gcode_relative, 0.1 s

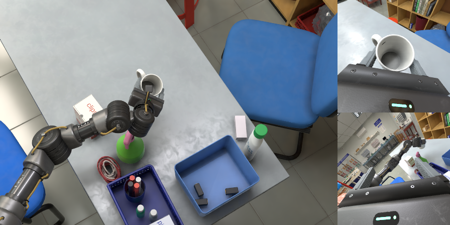R 374 30 450, 27 96 -7, 86 -28 -43, 110. L 764 528 190, 56 66 -50, 62 -74 -27, 78. Camera 315 -177 1963, 24 31 -92, 85 -52 5

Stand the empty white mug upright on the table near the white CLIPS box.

T2 G91 G1 X-5.7 Y18.5 Z-10.4 A-3.1 B-0.9 C1.8 S68.2
